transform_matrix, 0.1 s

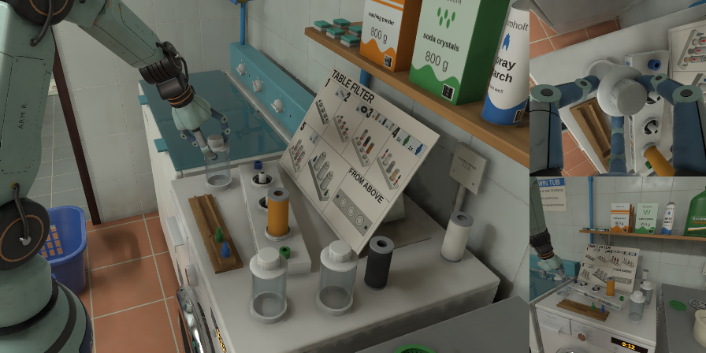R 391 278 117, 42 6 -91, 66 -71 25, 53, tips 0 -33 146, 30 18 146, -31 18 146. Base. Camera 169 -694 659, 29 79 -54, 94 -35 0
matrix: 0.626 0.660 0.415 0.391 0.703 -0.708 0.064 0.278 0.336 0.252 -0.907 0.117; gripper: 0.053; thumb: 0.000 -0.033 0.146; index: 0.030 0.018 0.146; middle: -0.031 0.018 0.146
base: 0.000 0.000 0.000

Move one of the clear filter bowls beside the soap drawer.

matrix: 0.630 0.665 0.400 0.394 0.706 -0.706 0.061 0.279 0.323 0.244 -0.915 0.116; gripper: 0.038; thumb: 0.000 -0.019 0.142; index: 0.011 0.009 0.140; middle: -0.011 0.007 0.139
